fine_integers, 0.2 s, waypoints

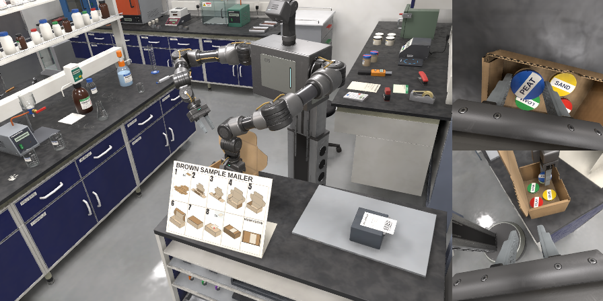R 424 -209 1078, 0 70 -71, 100 0 0, 36. L 520 64 935, 0 -1 -100, 4 -100 1, 55. Base. Camera 1415 1117 1995, -53 -65 -54, -73 68 -9
42413,-20933,107763,-17588,-17678,-7247,3564,51984,6384,93486,31344,630,-63,5495,0,0,0

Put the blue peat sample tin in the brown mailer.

42370,-20920,107778,-17584,-17678,-7252,3564,51945,6422,92341,31327,643,-11,5112,2,1,0
